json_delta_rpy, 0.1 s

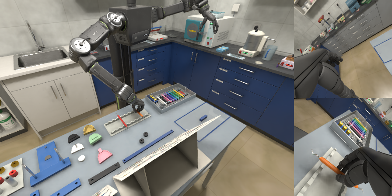R 374 -362 44, -3 -10 -99, 29 95 -10, 5, tips 12 30 104, 20 48 105, 6 48 105, -8 34 50, -17 33 45. L 540 180 439, 0 0 -100, -100 0 0, 81, tips 13 10 103, 18 -89 104, 3 -90 105, -11 -90 102, -24 -88 86. Base. Camera 828 -864 647, -48 64 -60, 80 60 0

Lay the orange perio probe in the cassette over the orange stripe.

{"right": {"position": {"x": 4.3, "y": 13.9, "z": 7.1}, "grip": 0.00}}
